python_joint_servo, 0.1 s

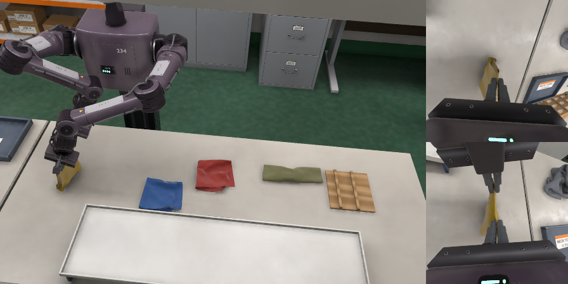R joints 114 10 -127 137 -84 -22 29, 370 -172 945, 49 -32 -81, 1 -93 37, 3. L joints 92 -3 -103 69 -59 21 -13, 464 -172 942, -15 -37 -92, 1 -93 37, 4. Torso joints 752. Base. Camera 1401 468 2130, -69 -4 -72, -9 100 3
right.servo_j([1.982, 0.171, -2.225, 2.384, -1.463, -0.376, 0.503])
right.gripper.move(0.003)
left.servo_j([1.612, -0.060, -1.799, 1.207, -1.031, 0.366, -0.229])
left.gripper.move(0.004)
torso.move(0.752)
base.move(0.000, 0.000, 0.000)

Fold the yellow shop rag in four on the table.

right.servo_j([1.948, 0.090, -2.205, 2.334, -1.471, -0.353, 0.541])
right.gripper.move(0.000)
left.servo_j([1.600, 0.006, -1.801, 1.277, -1.021, 0.339, -0.234])
